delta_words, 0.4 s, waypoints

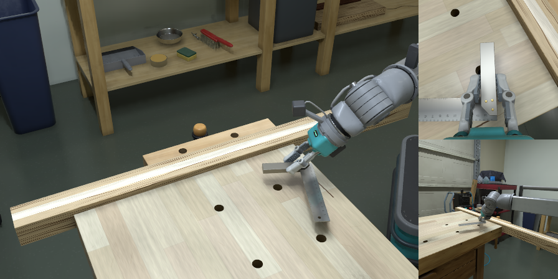R 161 675 787, -69 73 -5, -6 1 100, 19. Camera 725, -1 61 79, 100 1 0

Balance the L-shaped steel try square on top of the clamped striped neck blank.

R left 24 away 48 cw 26 close 19
